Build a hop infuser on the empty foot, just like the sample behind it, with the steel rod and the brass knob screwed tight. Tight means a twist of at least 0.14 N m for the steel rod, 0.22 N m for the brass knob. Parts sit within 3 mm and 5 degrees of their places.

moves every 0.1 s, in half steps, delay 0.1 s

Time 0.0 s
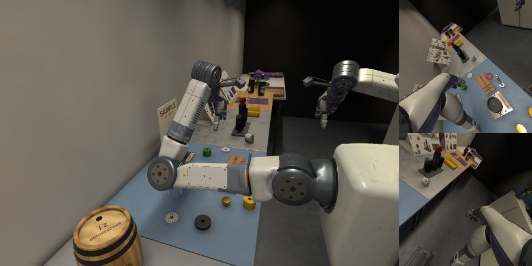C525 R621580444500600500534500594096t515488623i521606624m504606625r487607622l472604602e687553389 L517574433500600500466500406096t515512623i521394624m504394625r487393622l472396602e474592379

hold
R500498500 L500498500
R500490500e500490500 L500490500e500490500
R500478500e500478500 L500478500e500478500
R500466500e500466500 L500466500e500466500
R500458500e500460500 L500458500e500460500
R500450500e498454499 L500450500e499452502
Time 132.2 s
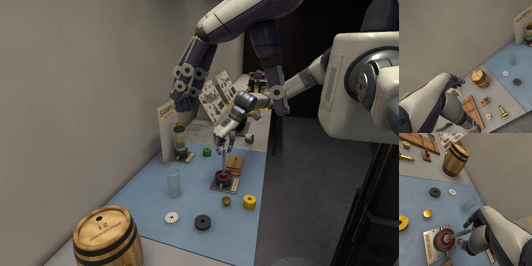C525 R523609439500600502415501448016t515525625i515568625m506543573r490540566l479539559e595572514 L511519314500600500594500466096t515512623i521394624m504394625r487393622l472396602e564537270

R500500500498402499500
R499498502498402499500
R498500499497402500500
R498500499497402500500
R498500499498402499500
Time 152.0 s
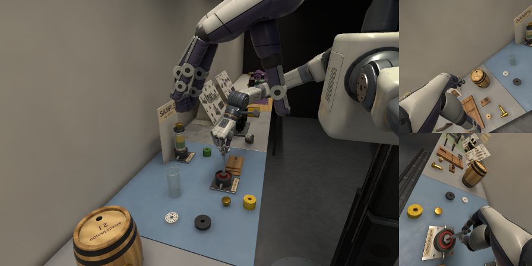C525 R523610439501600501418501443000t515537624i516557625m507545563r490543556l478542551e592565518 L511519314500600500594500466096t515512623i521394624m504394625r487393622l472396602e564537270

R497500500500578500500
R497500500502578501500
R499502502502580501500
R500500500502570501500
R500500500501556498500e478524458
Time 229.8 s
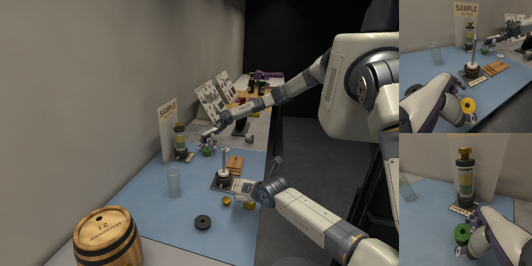C525 R506644504492580440401500513040t515509625i515584625m506544574r490540566l478539559e608573520 L543634403532580551585500447041t515491624i515415625m507456575r490460566l479461560e583585291

Rt500500499i500499500
Rt500503499i500496499m500500499r500500499
Rt500508499i501491499m500500497r500500497l501500497
Rt500512499i501488499
Rt501510499m500500497r500500497
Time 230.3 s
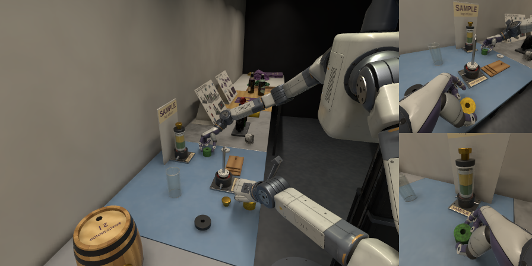C525 R506644504492580440401500513028t515517624i515575625m506544572r490540564l479539558e608573520 L543634403532580551585500447041t515491624i515415625m507456575r490460566l479461560e583585291

Rt501512498i501488498m500500497r500500497l501500498
Rm500500497l500500498
Rm500500497r500500497l500500498
Rm500500497r500500497l500500498
hold
Rm500500497r500501498l500501498
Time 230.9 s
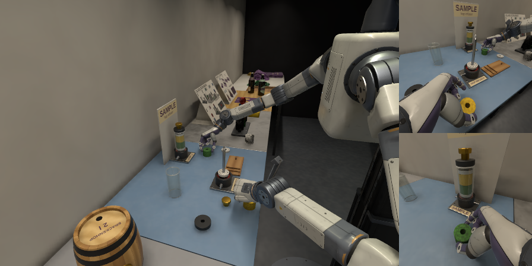C525 R506644504492580440401500514027t515518624i515575625m506544566r490540558l479540553e608573520 L543634403532580551585500447041t515491624i515415625m507456575r490460566l479461560e583585291

hold
Rm500500497r500501498
hold
Rm500501498r499501499l500501499
R501498498 Lt500499500i500501500
R501490498 L500504500t500495500i500506500m500500498r500500499l500500499
R500482497r500502499 L500508500t500499500i500501500m499500500r500500501l500499500
R498472496 L503510500r500500501
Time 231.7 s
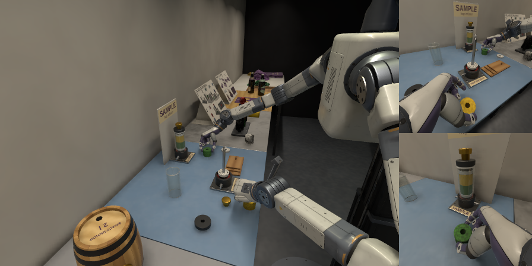C525 R507643504492580440401500514027t515518624i515575625m506545562r490542556l478541551e609572521 L543635403532580551585500447037t515489624i515418625m507456574r490460566l479461559e583585291

R500464494 L504510498t500502500m500500501r500500501l500500501
R502456494 L504510498
R504452495500498500500e512466523 L503510497
R505450488 L501510498
R506446481500496500500 L501512498
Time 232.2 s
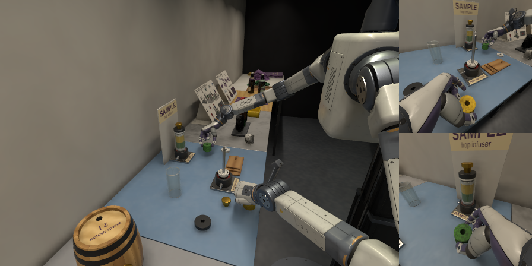C525 R507633503492580440401500513027t515518624i515575625m506545562r490543556l478541551e611565526 L544637403532580551585500447039t515491625i515416625m506456574r490460567l479461560e584585291

R506442474500494500500 L500512500
R508438472500494500500 L500512500
R509440465498494499500 L500512500
R511444462498494499500 L500512500
R515448460500494500500 L498514499
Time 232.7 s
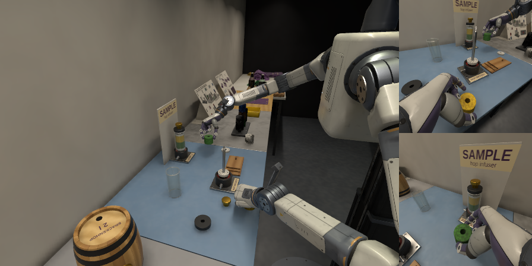C525 R509618495495580440400500509027t515518624i515575625m506545562r490543556l478541551e615557531 L544640403532580551585500447039t515491625i515416625m506456574r490460567l479461560e584586292

R517450462500496500500 L500514497
R516452463500496500500 L501514498
R515458460500494500500e504474511 L503512500
R514462459500494500500
R511464457498494499500
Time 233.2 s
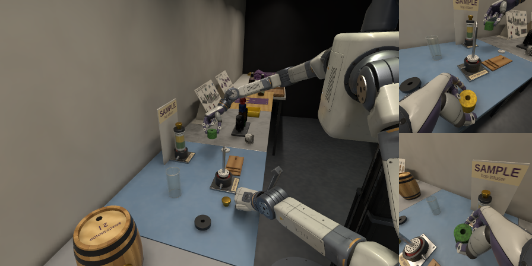C525 R513606485497580440400500504027t515518624i515575625m506545562r490543556l478541551e617550534 L544644403532580551585500447039t515491625i515416625m506456574r490460567l479461560e584587292

R510464451498494499500
R510466445500494500500
R511468444500494500500
R512470442500494500500
R514474441500494500500
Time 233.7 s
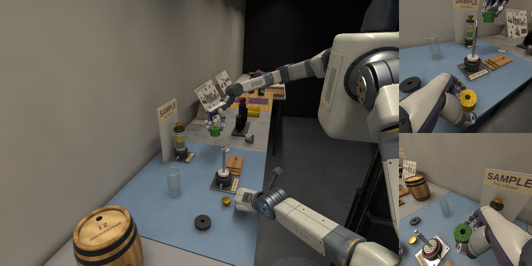C525 R516597472500580440400500499027t515518624i515575625m506545562r490543556l478541551e615548535 L544644403532580551585500447039t515491625i515416625m506456574r490460567l479461560e584587292

R513478438500494500500
R512484439498494499500
R512490439498494499500
R511496441500494500500
R511500441500494500500e475506492
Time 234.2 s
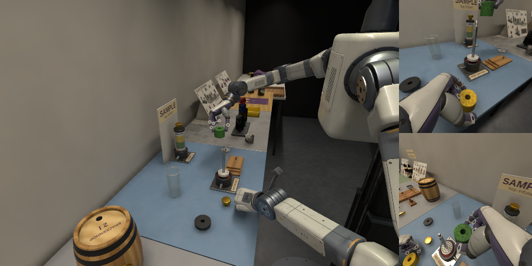C525 R520593457504580440400500494027t515518624i515575625m506545562r490543556l478541551e611549533 L544644403532580551585500447039t515491625i515416625m506456574r490460567l479461560e584587292

R508502444500494500500
R506500447500494500500
R505500451500494500500
R504502459t500512498
R503504469
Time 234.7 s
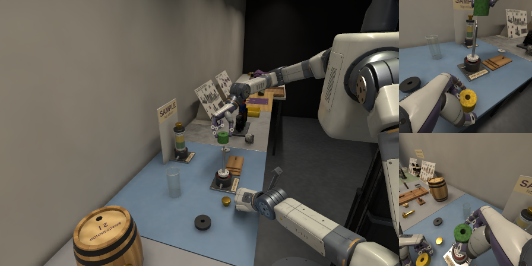C525 R522593443507580440401500489027t515518624i515575625m506545562r490543556l478541551e604552530 L544644403532580551585500447039t515491625i515416625m506456574r490460567l479461560e584587292

R504504477
R502502488
hold
hold
hold
